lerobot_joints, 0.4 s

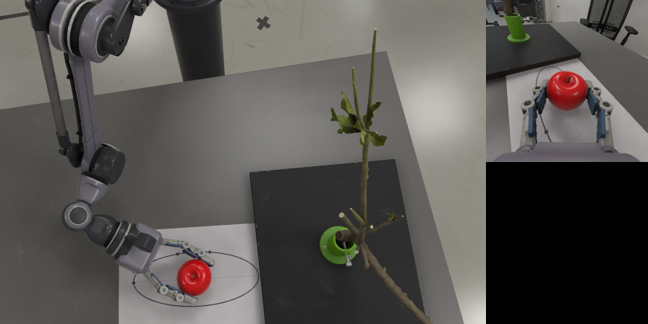R joints 30 71 158 67 85 87, 562 -73 41, 54 75 -39, 83 -55 8, 61. Camera 656 -8 998, -30 5 -95, 17 99 0
{"j1.pos": 30.0, "j2.pos": 71.3, "j3.pos": 158.2, "j4.pos": 67.2, "j5.pos": 84.9, "j6.pos": 86.9, "grip.pos": 58}

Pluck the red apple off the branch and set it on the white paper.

{"j1.pos": 30.0, "j2.pos": 73.2, "j3.pos": 158.9, "j4.pos": 67.1, "j5.pos": 84.9, "j6.pos": 86.8, "grip.pos": 49}
